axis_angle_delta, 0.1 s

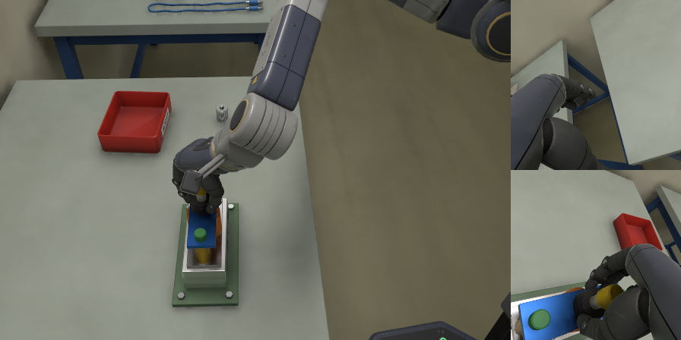R 534 -186 147, 0 0 -100, 63 -77 0, 27, tips 17 25 124, 24 67 125, 5 67 125, -10 40 59, -21 40 54. L 412 303 276, 0 0 -100, -100 0 0, 96, tips 15 12 123, 21 -106 124, 4 -106 125, -13 -107 122, -28 -104 102. Base. Camera 540 358 760, -12 -69 -71, -98 18 -1

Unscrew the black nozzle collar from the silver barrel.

right position: 0.1 -0.1 0.0; rotation: 0.00 0.00 1.00 28.2; gripper: 1.2; thumb: 0.1 2.6 -0.9; index: -0.2 -1.5 -0.5; middle: 0.0 -1.2 -0.5; ring: 0.0 0.1 -0.1; little: 0.0 0.1 -0.1
left position: 0.0 0.0 0.0; rotation: 0.89 -0.41 0.18 0.1
base: 0.0 0.0 0.0
